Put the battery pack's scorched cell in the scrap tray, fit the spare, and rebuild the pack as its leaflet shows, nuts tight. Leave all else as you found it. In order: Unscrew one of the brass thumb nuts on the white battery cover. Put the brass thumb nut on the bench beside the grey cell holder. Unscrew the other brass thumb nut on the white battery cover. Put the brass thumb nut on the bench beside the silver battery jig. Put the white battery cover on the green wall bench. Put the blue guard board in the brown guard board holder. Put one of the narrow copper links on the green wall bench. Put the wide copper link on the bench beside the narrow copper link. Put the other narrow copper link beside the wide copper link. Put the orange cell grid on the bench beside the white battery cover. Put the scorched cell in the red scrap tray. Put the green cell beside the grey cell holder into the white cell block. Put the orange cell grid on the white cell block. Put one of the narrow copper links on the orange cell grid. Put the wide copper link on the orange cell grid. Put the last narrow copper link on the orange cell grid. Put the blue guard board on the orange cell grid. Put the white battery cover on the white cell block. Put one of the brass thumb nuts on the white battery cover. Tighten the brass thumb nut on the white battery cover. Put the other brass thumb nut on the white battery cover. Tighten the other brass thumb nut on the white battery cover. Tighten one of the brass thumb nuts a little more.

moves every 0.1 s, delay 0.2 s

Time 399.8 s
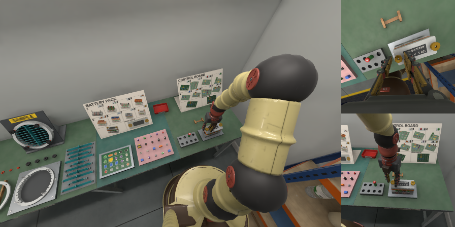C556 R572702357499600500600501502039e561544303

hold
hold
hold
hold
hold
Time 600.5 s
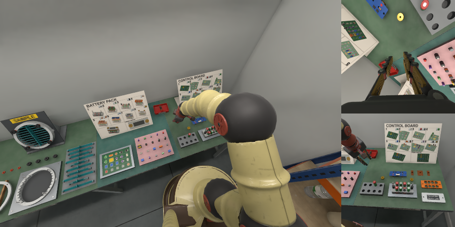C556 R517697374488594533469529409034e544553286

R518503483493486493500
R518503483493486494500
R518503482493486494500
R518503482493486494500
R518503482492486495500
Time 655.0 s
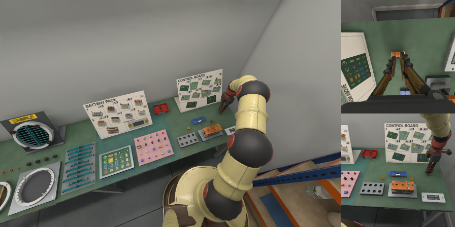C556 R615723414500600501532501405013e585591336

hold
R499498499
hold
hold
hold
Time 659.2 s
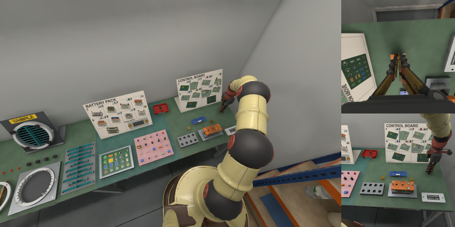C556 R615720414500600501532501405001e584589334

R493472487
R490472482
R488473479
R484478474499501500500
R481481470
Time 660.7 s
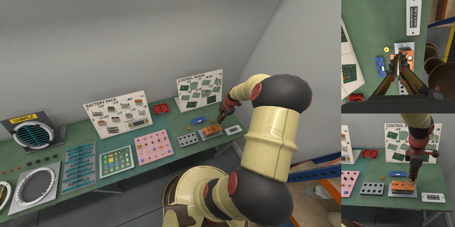C556 R593699369500600501530501404001e569555301

R497508490
R499508495
R500508498
R499507498
R499506499
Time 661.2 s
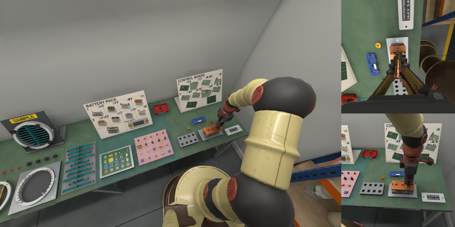C556 R592703364500600500530500404001e569555300

R499505499
R500504499
R500502499501501500500
R500500499
hold
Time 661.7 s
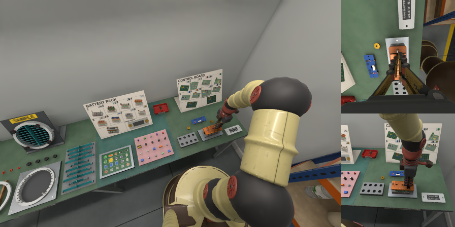C556 R591706364500600501529501404001e570557301

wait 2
R500499499
hold
R500500499
Re498508500
R500501499
hold
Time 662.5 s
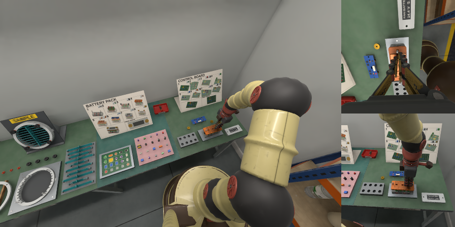C556 R592707364500600501529501404001e570557301

R499500500
R499500500
R499501499
hold
hold
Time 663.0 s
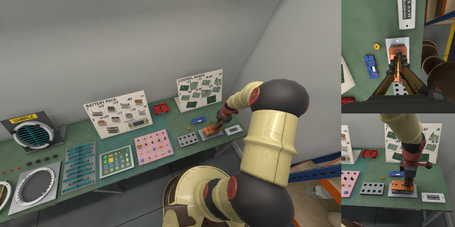C556 R591708364500600501529501404001e570558302

hold
R500500499
hold
hold
R500499499500499500514
R500499499500499500507
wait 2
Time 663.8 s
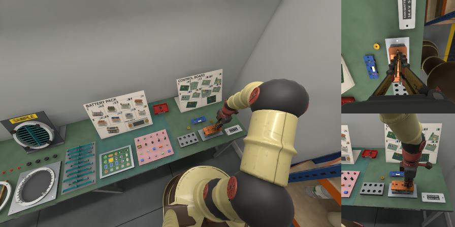C556 R592708364500600501530501404004e570558302

hold
hold
hold
hold
hold
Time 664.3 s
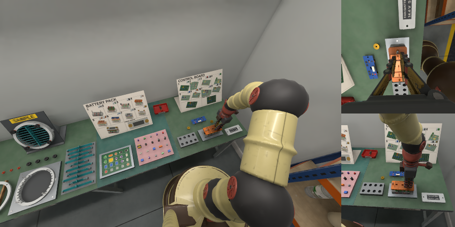C556 R592708364500600501530501404013e570558302

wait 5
R500493499
R500487499
R500483499
R499484499
R497486502
R493487506500500500532
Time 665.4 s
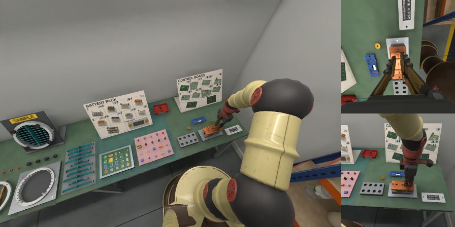C556 R592703364500600501530501404013e569556299

R485491514
R476496522500499500500
R469501528
R466504530500498500540
R467510530500499500535
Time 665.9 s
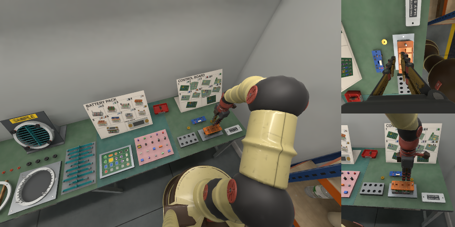C556 R583700373500600501530501405023e565556303

R468516529
R471521526
R474523523
R481523517
R488521511
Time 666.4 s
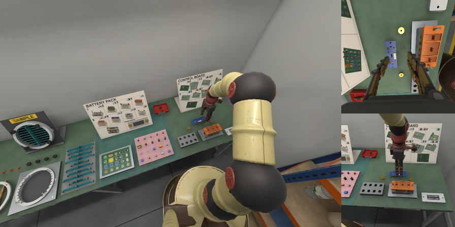C556 R567709387501600500531499405058e559564315

R495518505
R498517501
R500515500
R501512499
R501508499
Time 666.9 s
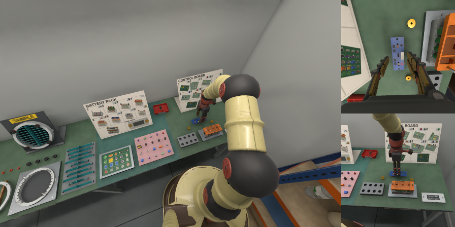C556 R564719390500600500531500405058e558571322

R501503499
R500500500
hold
hold
Re499505498
hold
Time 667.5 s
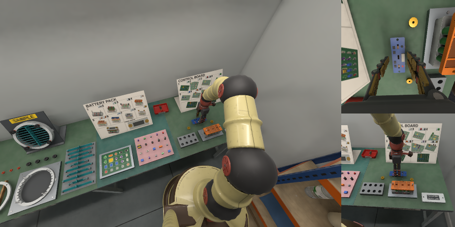C556 R564722390500600501531500405058e558573323

hold
R501500498500499500496
R502503498500499500494
R501505498
R500504499500500500504
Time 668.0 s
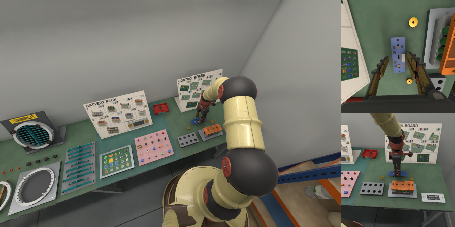C556 R564722390500600501532500405058e559574323

R500503499
R501502499
R501502498
R500501499
hold
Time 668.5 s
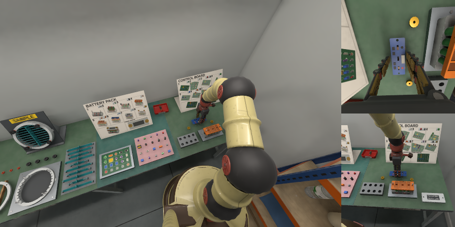C556 R564725390500600500532500405052e559575324

hold
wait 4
R501499498
hold
hold
R501498500
